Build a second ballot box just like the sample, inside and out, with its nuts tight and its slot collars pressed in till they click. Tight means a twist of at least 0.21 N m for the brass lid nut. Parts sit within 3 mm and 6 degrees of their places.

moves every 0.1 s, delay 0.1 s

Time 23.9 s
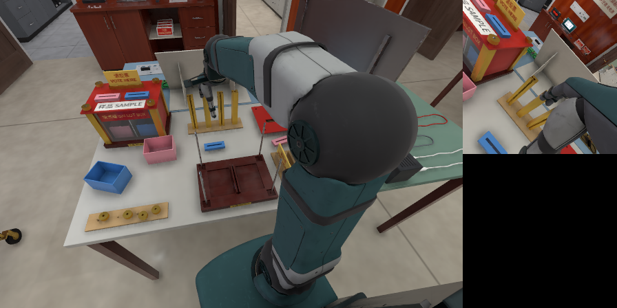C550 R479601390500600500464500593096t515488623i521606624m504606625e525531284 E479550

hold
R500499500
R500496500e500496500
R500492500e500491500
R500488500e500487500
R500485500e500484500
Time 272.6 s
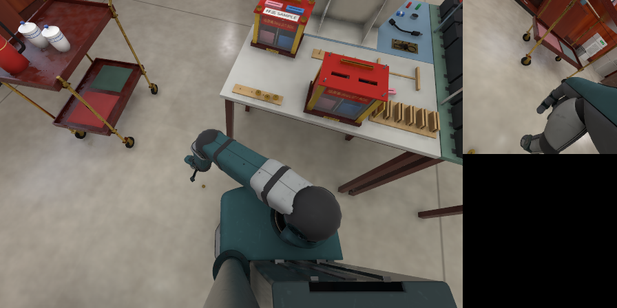C566 R442777354501600501425500566028t515517624i515576625m507543574e483640320 E500566

R500519500e500519500
R500520500e500521500
R500520500e500520500
R500519500e500519500
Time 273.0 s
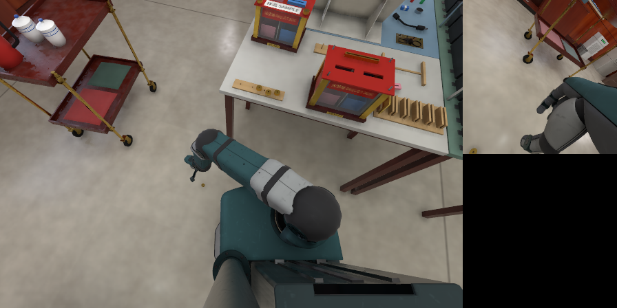C566 R442777353501600501425500566028t515517624i515576625m507543574e483639320 E500566

R500519500e500519500
R500519500e500520500
R501520500e500520500
R500519500e500519500
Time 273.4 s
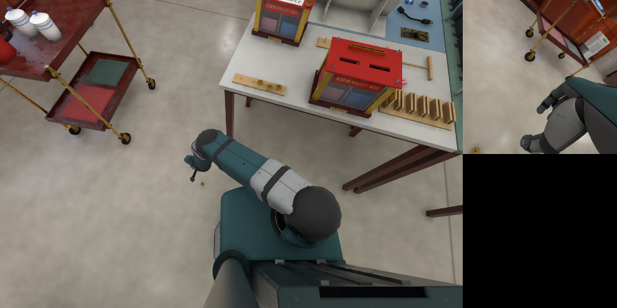C566 R442777353501600501425500566028t515517624i515576625m507543574e483640320 E500566

R500519500e500519500
R500519500e500519500
R500519500e500519500
R500518500e500519500
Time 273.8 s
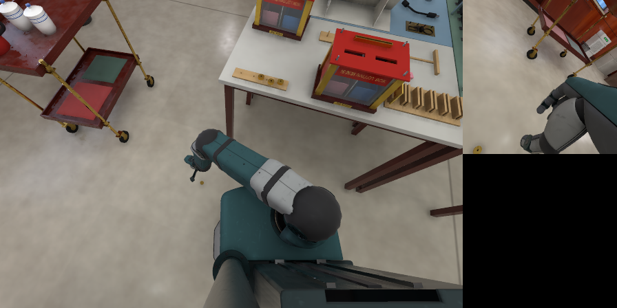C566 R442777353502600501425500566028t515517624i515576625m507543574e483640320 E500566

R500517500e500517500
R500517500e500517500
R500517500e500518500
R500516500e500516500
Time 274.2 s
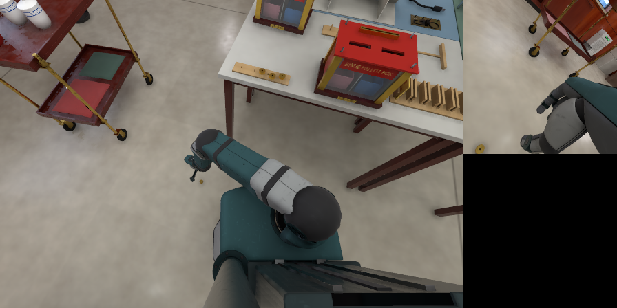C566 R442777354501600501425500566028t515517624i515576625m507543574e483639320 E500566

R500516500e500516500
R500517500e500517500
R500518500e500519500
R501517500e500518500
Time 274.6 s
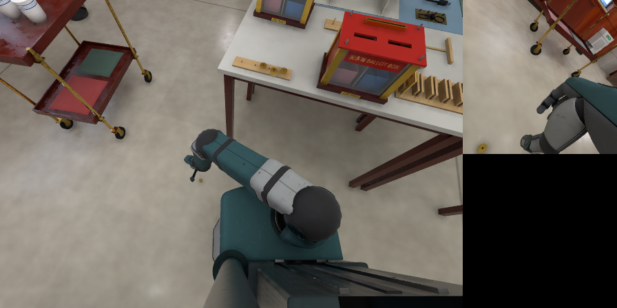C566 R442777354501600501425500566028t515517624i515576625m507543574e483639320 E500566

R501516500e500516500
R500517500e500517500
R500517500e499517500
R500517500e499518500
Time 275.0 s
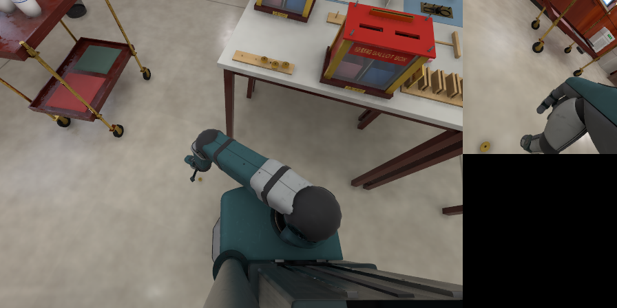C566 R442777354502600501425500566028t515517624i515576625m507543574e483640320 E500566

R500518500e500518500
R500519500e500519500
R500520500e500520500
R500518500e499519500
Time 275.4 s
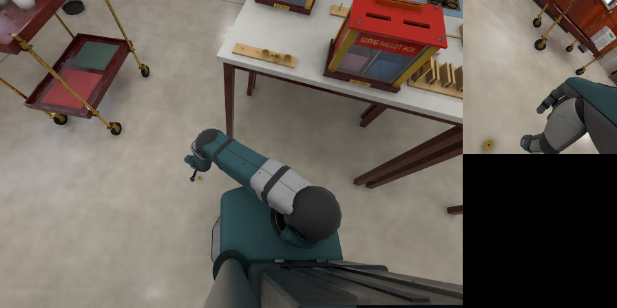C566 R442777354502600501425500566028t515517624i515576625m507543574e483639320 E500566

R500516500e499516501
R500512500e498512501
R500509500e499509501
R500506500e500507501
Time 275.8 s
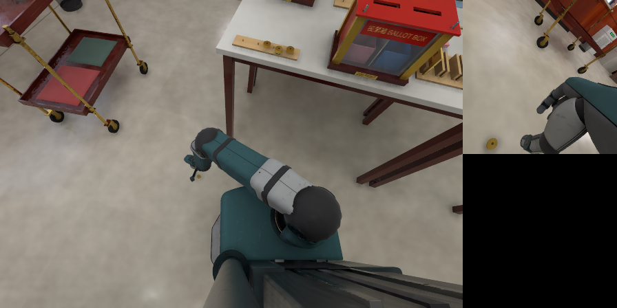C566 R442775354501600501425500566028t515517624i515576625m507543574e483637321 E500566

R500503500
hold
hold
R500501500
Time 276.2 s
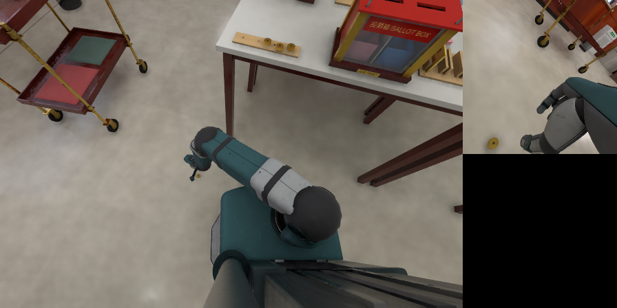C566 R442775354501600501425500566028t515517624i515576625m507543574e483637321 E500566

hold
hold
R500503500
R500508500e500508500
R500514499e499514500
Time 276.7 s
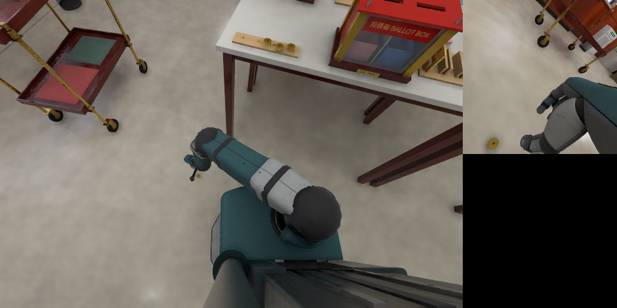C566 R442775354501600501425500566028t515517624i515576625m507543574e483638321 E500566

R500519499e500519500
R500523500e501524499
R501525500e502526499
R500521500e501521500
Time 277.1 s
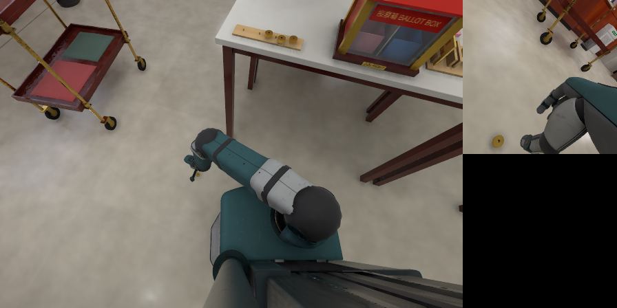C566 R443777353502600501425501566028t515517624i515576625m507543574e483639320 E500566

R499518501e500519500
R500519500e500520500
R500519500e500519500
R500519500e500519500
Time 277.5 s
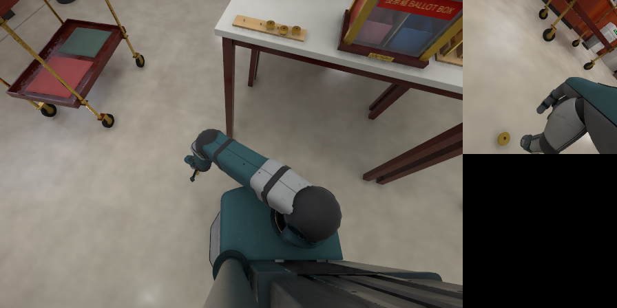C566 R442777353501600501425500566028t515517624i515576625m507543574e483639320 E500566

R500518500e500519500
R500517500e500518500
R500517500e500517500
R500518500e500518500
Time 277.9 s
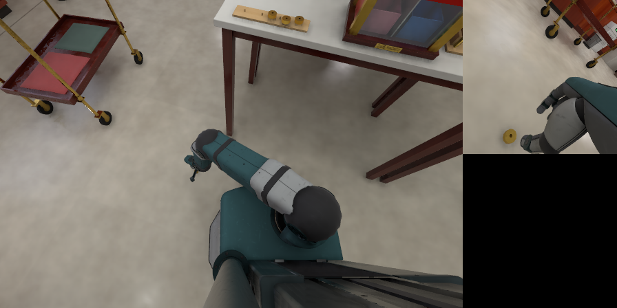C566 R442777354501600501425500566028t515517624i515576625m507543574e483638320 E500566

R500518500e500518500
R500517500e500517501
R500518500e500518501
R500519500e500519500
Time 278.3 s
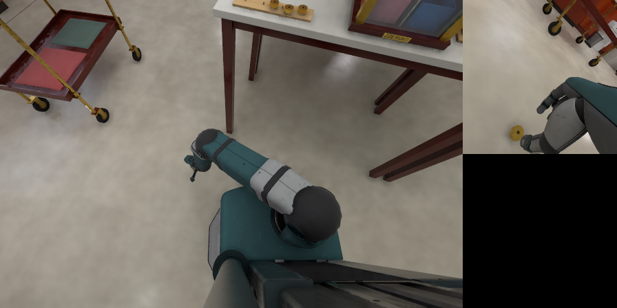C566 R442776354501600501425500566028t515517624i515576625m507543574e483639320 E500566

R500517500e500517501
R500512500e498512502
R500506500
hold
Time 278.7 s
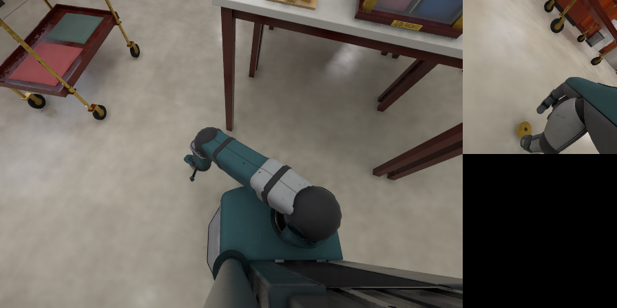C566 R443774353501600501425500566028t515517624i515576625m507543574e483637321 E500566

hold
hold
hold
R501506501
R502512503
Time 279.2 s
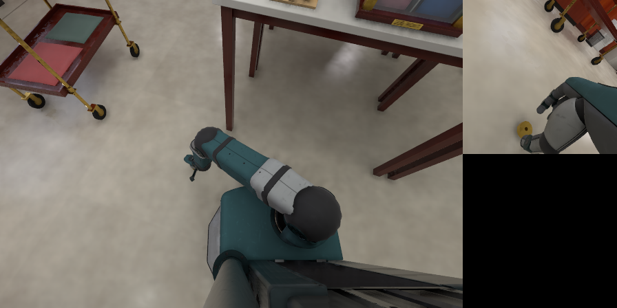C566 R442775354501600501425500566028t515517624i515576625m507543574e483638321 E500566

R502516503
R501516502501500501500
R501514501
R501511500
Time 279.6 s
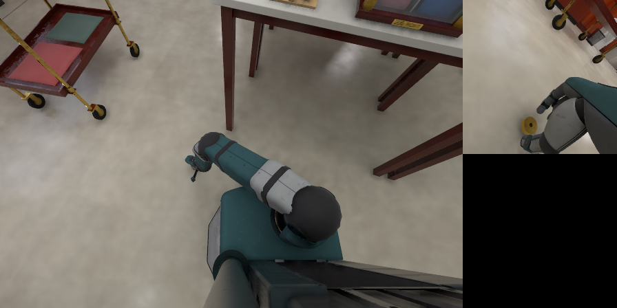C566 R443782354501600502425500567028t515517624i515576625m507543574e486646319 E500566

R501507500
hold
hold
hold
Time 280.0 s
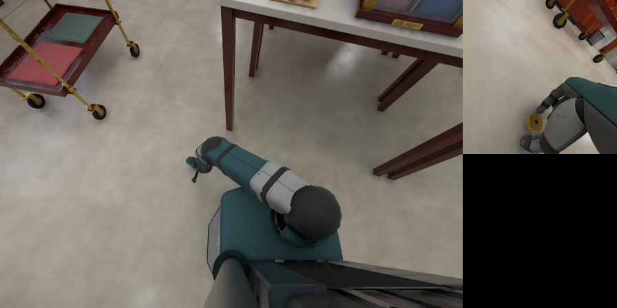C566 R443784355501600502425499567028t516517624i515576625m507543574e486648318 E500566

Rt499505500i500495500
hold
Rt500505500
Rt500504500i500496500
Rt500504500i500496500
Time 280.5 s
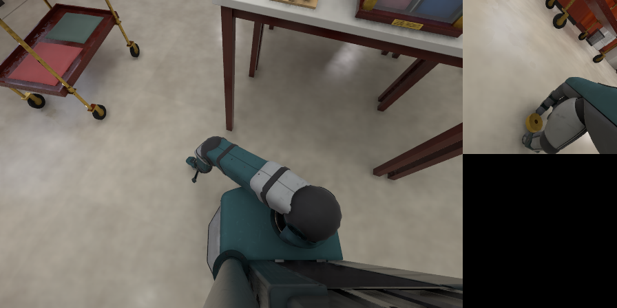C566 R443784355501600502425499567020t515522624i515571625m507543574e486648318 E500566

Rt500504500i500496500
Rt500504500i500496500
Rt500505500i500496500
Rt500505500i500496500
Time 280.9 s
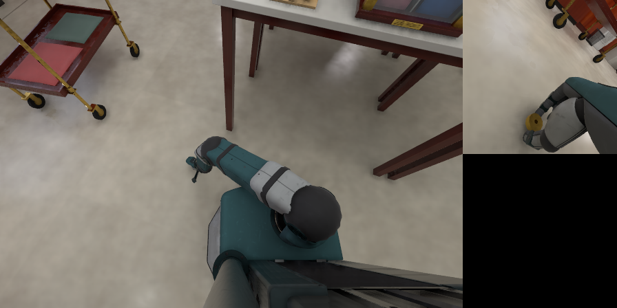C566 R443784355501600502425500567015t515525624i515567625m507543574e486648318 E500566

Rt500505500i500495500
Rt500501500i500499500
Rt501507498i501494498m500500499
Rt501513496i502489496m500500497
Rt501517495i502485495
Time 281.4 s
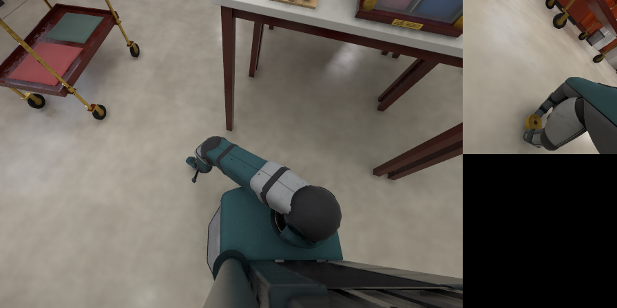C566 R443784355501600502425500567012t515527624i515564625m507544573e486648318 E500566

Rm500500497
Rm500500497
Rm500500497
Rm500500497
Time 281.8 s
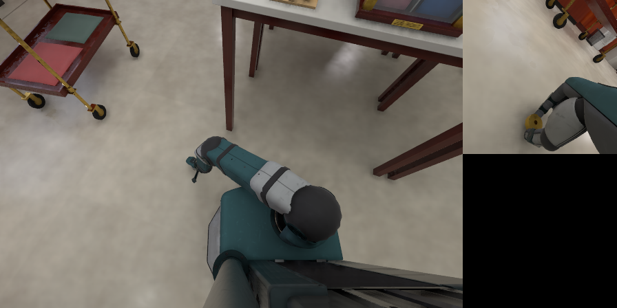C566 R443784355501600502425500567011t515528624i515563625m507544569e486648318 E500566

hold
Rm500500497
R500497500
R500494500m500500497e500494500
R500490500e501491499
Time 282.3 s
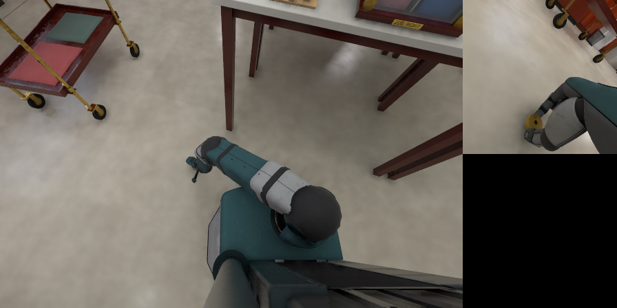C566 R443783355501600502425499567011t515528624i515563625m507544565e486646319 E500566

R500487500e501487499
R500484500t502516496m500501499e500484500
R500481500e500481500
R500478500e500478500
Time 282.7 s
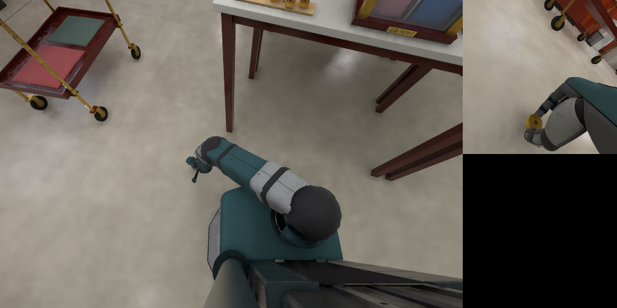C566 R443784355501600502425499567011t515528624i515563625m507544563e486646319 E500566

R500476500e499476501
R500473500e498472502
R500475500e498474501
R499479500e500479500
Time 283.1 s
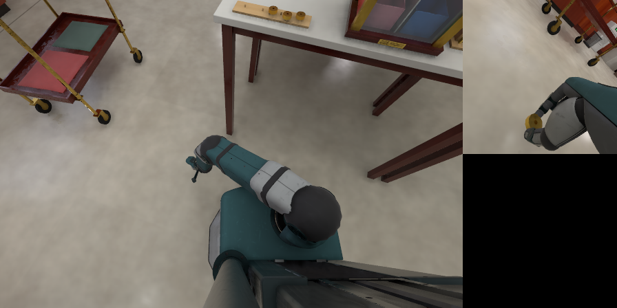C566 R443782355501600502425499567011t515528624i515564625m507545563e486644319 E500566

R500481500e500481500
R500480500e500480500
R500479500e500479500
R500479500e500479500
